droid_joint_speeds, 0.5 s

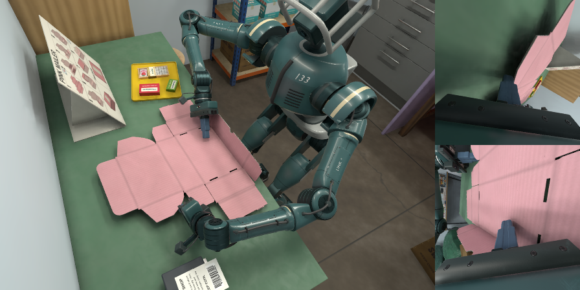R joints 86 60 -103 131 -111 28 -114, 394 -66 25, 31 72 -62, 31 -69 -65, 0. L joints 67 31 -56 55 109 -77 23, 612 149 22, 7 -77 -64, 13 -63 77, 0. Torso joints 258. Base. Camera 767 487 823, -38 -49 -79, -84 54 7

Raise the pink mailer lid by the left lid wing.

[-0.05, -0.01, -0.01, -0.03, -0.06, -0.03, 0.01, 1.00, 0.04, -0.04, 0.00, -0.04, -0.01, -0.01, 0.02, 1.00, -0.001, 0.000, 0.000, 0.000]
